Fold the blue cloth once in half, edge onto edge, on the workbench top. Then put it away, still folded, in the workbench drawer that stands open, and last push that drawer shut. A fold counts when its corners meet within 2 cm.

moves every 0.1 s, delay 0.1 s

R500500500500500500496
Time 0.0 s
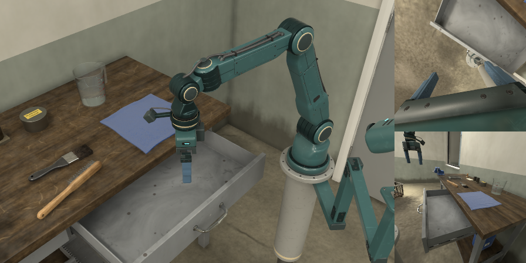C538 R493672444500600500495500600110

R497503506500502500500
R492507515500504500487
R485512527500508500500
R480517538500511500490
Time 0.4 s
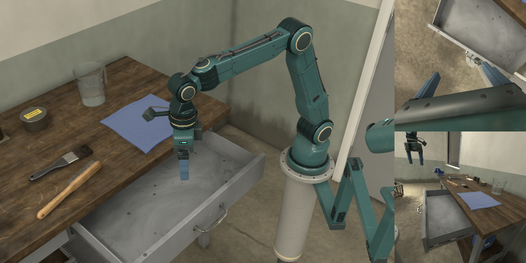C538 R490675449500600500500500600097

R476520546500513500500
R475522549500513500491
R474522548500513500500
R474522548500514500492
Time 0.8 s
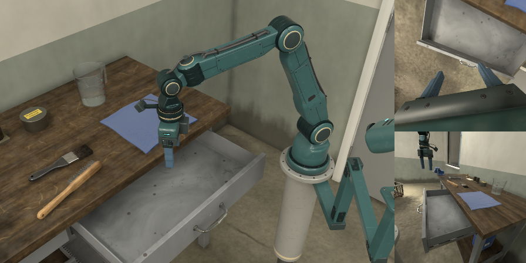C538 R481683467500600499518500598081

R474522549501514500500
R474522549501514501491
R475522548501513501500
R474522548500514500492
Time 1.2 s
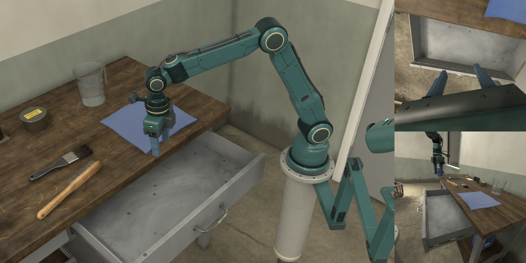C538 R472690483500600500534500594064

R474521548500514500500
R474521548500513500491
R475521548501513501500
R474522548501513500493
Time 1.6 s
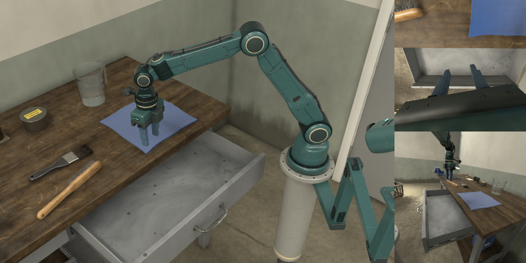C538 R461700504500600500552500585047

R475522548500514500500
R475524548500513500500
R478529542500511501500
R481537533501507501500
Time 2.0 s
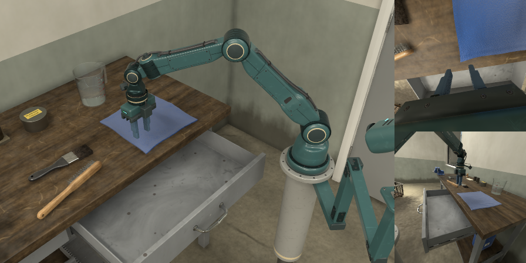C538 R451709522501600500566500575040

R487537523
R492530515500501500497
R496518508
R498508503
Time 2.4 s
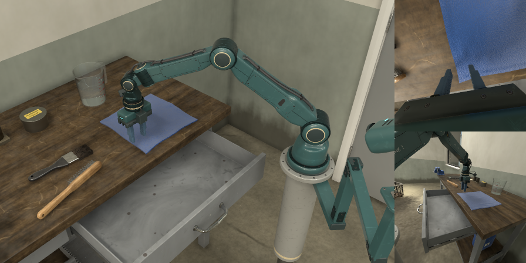C538 R448720529501600500568500573040

hold
R500500500
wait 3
R500502500
R501509499
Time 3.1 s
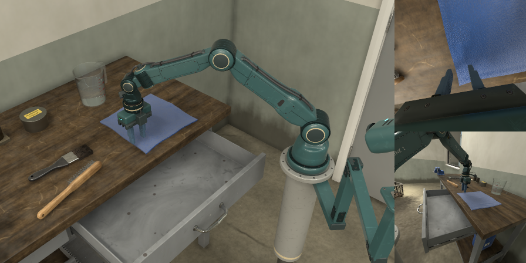C538 R448722529500600500568500573037

R502515498
R502516498501500500500
R502512499
R501508499
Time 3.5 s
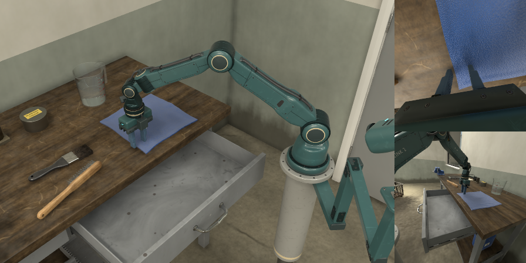C538 R448727529500600501568500573036

R501506499
hold
R501504500499500500491
R503504501
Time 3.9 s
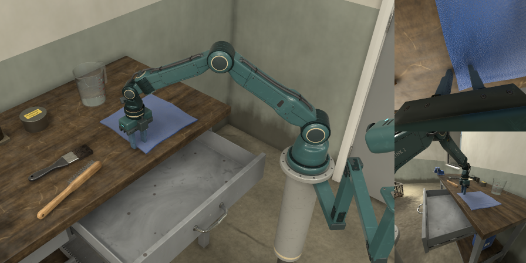C538 R448727529500600501568499573037

R504504503499500500482
R505503504
R505503505500500500479
R505504504
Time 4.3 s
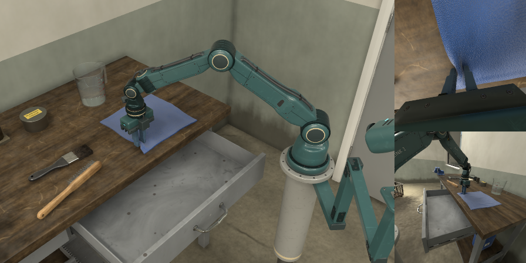C538 R449727530500600501568500573010

R505503504500501500495
R504503504499501500495
R503504503
hold
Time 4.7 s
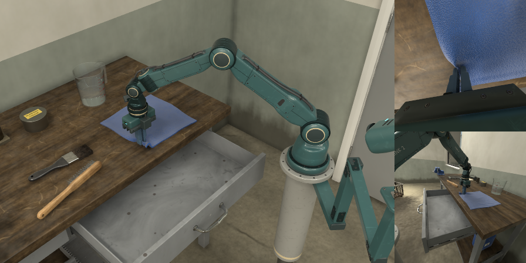C538 R450727531499600500568501573005

R502503501500500499500
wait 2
R501499501500500500500
R504492504
R508483508498500501500
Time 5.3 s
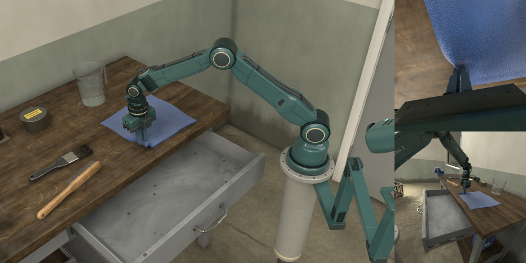C538 R451726532499600500568500573005

R515472516496500503500
R522464523494500505500
R528460528493500506500
R529462530493500507500
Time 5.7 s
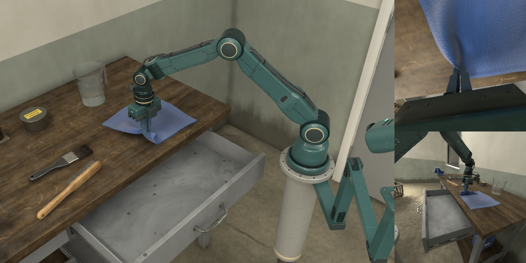C538 R456717537496600496568506573005

R531470532492500507500
R533479535491500507490
R533497534491500507500
R531513532492500507500
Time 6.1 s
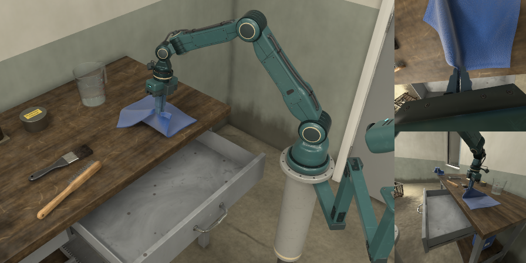C538 R468705549486598485567520572005

R528526528493500506500
R525530525494500505500
R520527520495500504500
R514520515497500503500
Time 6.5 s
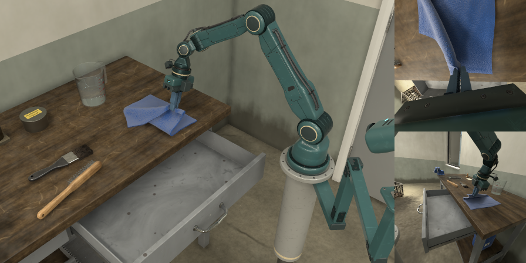C538 R480714562477594475564534569004

R507511508
hold
hold
hold
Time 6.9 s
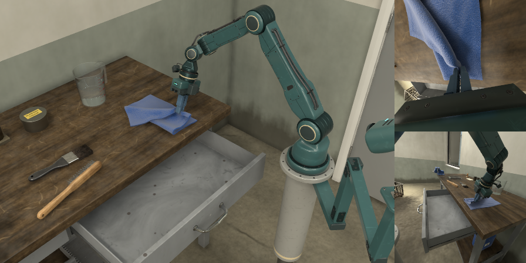C538 R483718565475593474564536568004

hold
R503505503499500501500
R505511506498500502500
R507515508498500502500
R506514507498500502517
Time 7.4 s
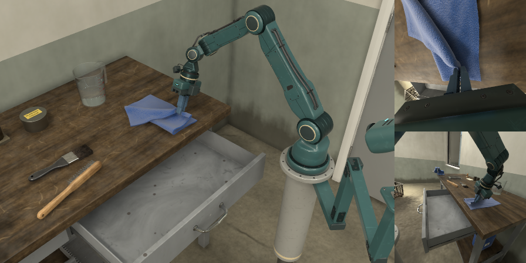C538 R484720566475593473563537568004

R504509505
hold
hold
hold
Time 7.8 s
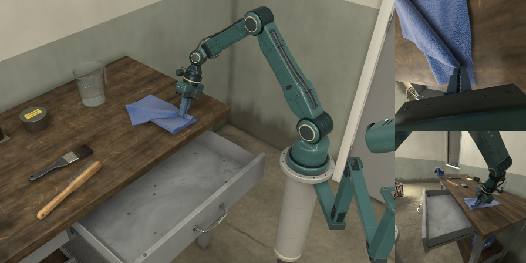C538 R486724568473592471563540567021

hold
hold
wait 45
R503492502
R505481504501499499504
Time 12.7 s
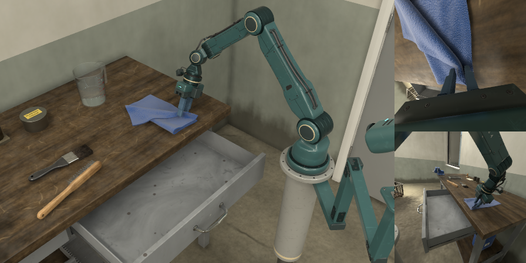C538 R486724568473592471563540567021

R503467502503495499500
R497460497505490499508
R490462492506485499500
R483471490507482498500
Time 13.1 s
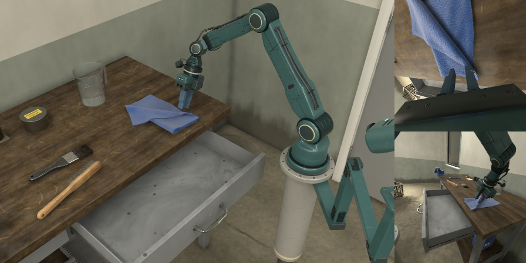C538 R486711568476593473557536574029

R477484491508480498500
R473494494508480498503
R471501497508481498500
R470504499508481498500
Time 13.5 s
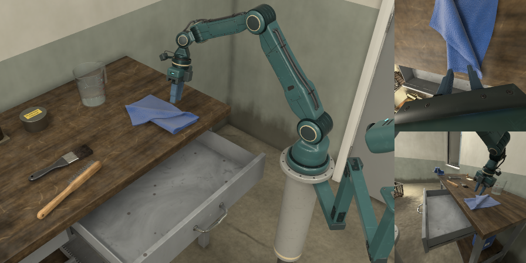C538 R477705565485596478536526589032

R469505499508481498500
R469505500508480498500
R469505499508481498500
R469505499508481498503
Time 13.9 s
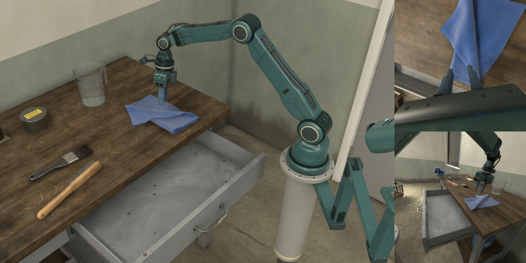C538 R467707564492598484516517597032

R468505499508481498500
R468506499508481498500
R470515497507482499500
R474524494506484499500
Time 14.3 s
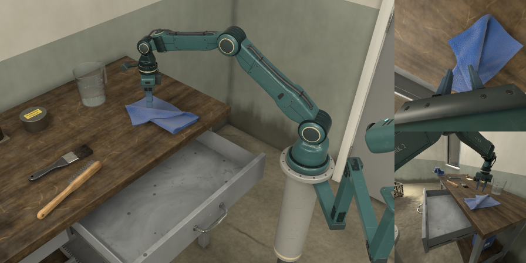C538 R453709564499600495487505599035

R482528494505489499500
R489523494503493500500
R496514497
hold
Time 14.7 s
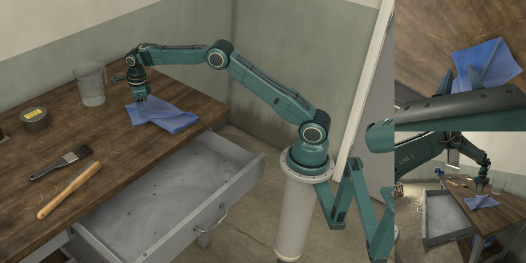C538 R447718562500600500474500597035

hold
hold
hold
R499505500
R498515500500499499500
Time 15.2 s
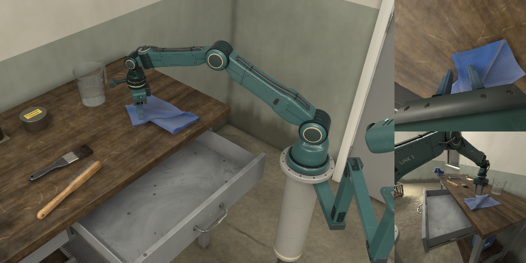C538 R446719562500600500473500596035

R498521500
R499519500500498500500
R499512500
R500508500
